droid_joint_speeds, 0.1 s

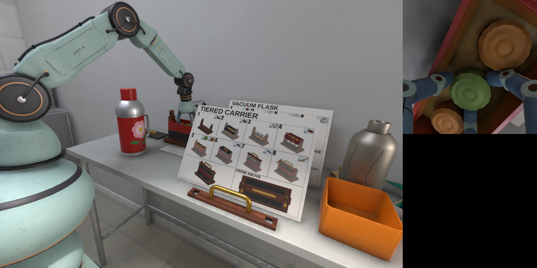R joints 26 43 82 7 40 164, 574 -264 957, 20 -4 -98, -95 25 -20, 47, tips 0 -31 146, 27 16 146, -28 17 146. Torso joints 315. Base. Camera -342 -585 1238, 91 25 -32, 27 -96 3

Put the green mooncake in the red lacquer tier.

[0.00, 0.00, 0.00, 0.00, 0.00, 0.00, 0.78, 0.000, 0.000, 0.000, 0.000, 0.000, 0.000, -0.005, -0.018, 0.002, 0.000, 0.000, 0.000, 0.00]
